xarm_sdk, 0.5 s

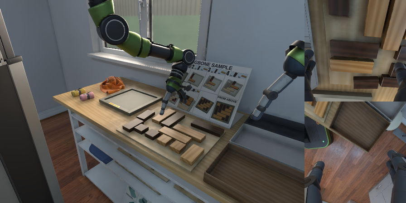R 660 -69 1078, 0 0 -100, 100 0 0, 126, tips 0 -75 146, 12 74 147, -12 74 147. L 434 371 872, 0 0 -100, -62 -79 0, 126, tips 0 88 137, 12 -87 138, -12 -87 138. Base. Camera 384 -430 1269, -6 91 -42, 100 6 -1
right.set_servo_cartesian([659.5, -68.5, 1078.0, -179.8, 0.1, 90.0])
right.set_gripper_position(850)
right.move_thumb(0.0, -74.8, 145.6)
right.move_index(11.5, 73.6, 146.7)
right.move_middle(-11.5, 73.6, 146.7)
left.set_servo_cartesian([433.5, 371.4, 872.2, -179.9, -0.2, -38.2])
left.set_gripper_position(850)
left.move_thumb(0.0, 88.1, 137.3)
left.move_index(11.5, -86.9, 138.5)
left.move_middle(-11.5, -86.9, 138.5)
base.move(0.0, 0.0, 0.0)

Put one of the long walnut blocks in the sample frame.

right.set_servo_cartesian([659.6, -68.7, 1078.0, -179.8, 0.1, 90.0])
left.set_servo_cartesian([429.7, 373.2, 867.6, -179.9, 0.2, -37.5])
left.move_thumb(0.0, 87.8, 136.7)
left.move_index(11.5, -87.2, 138.2)
left.move_middle(-11.5, -87.2, 138.2)
